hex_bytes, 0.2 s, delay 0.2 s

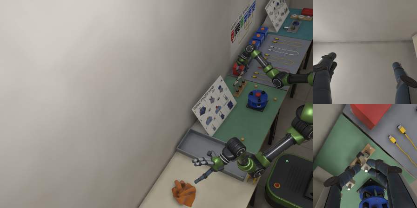R 429 1639 1778, 3 100 -2, 98 -3 19, 13, tips 0 -17 145, 12 13 147, -12 13 147. L -44 1232 654, -92 -12 -37, -7 98 -17, 126, tips 0 75 145, 12 -74 147, -12 -74 146. Base. Camera 2592, -15 72 68, 98 20 0

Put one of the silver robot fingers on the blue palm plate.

7FE8057C9800800800FFF80080D7FA8007F37F68007F2801800800800800800800000800800800800800800800800800800800800
